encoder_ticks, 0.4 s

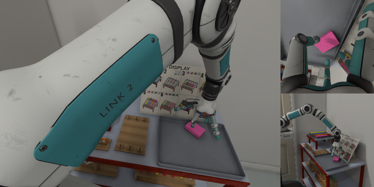R joints 30 57 75 -1 48 2, 615 -325 88, -1 -1 -100, 86 -52 -1, 73, tips 0 -45 147, 111 -36 131, 26 36 147, -26 36 147, -111 -36 131. Torso joints 759. Base. Camera 99 -156 596, 76 20 -62, 29 -96 5
2390,2699,2903,2036,2594,2068,73,0,-45,147,111,-36,131,26,36,147,-26,36,147,-111,-36,131,759,0,0,2048

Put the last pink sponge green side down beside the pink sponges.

2394,2740,2885,2035,2567,2072,74,0,-44,147,113,-37,129,26,36,147,-26,36,147,-113,-37,128,759,0,0,2048
